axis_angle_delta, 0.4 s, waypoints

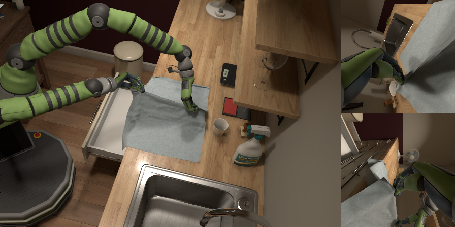R 368 654 1023, 46 70 -54, -76 63 16, 0, tips 14 40 145, 25 45 145, 5 42 144. L 572 821 1024, 38 36 -85, -69 72 0, 0, tips 15 -33 146, 23 -45 144, 7 -42 145. Camera 1200 160 2098, -48 40 -79, 54 84 10

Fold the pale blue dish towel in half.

right position: 0.3 0.6 7.7; rotation: 0.82 -0.34 0.45 8.3; thumb: 0.2 1.4 -0.2; index: -0.4 -1.0 -0.5; middle: 0.0 -0.6 -0.3
left position: 2.2 -2.3 7.7; rotation: 0.50 -0.61 -0.61 7.4; thumb: 0.1 -1.6 -0.1; index: -0.3 0.9 -0.4; middle: -0.1 0.7 -0.4
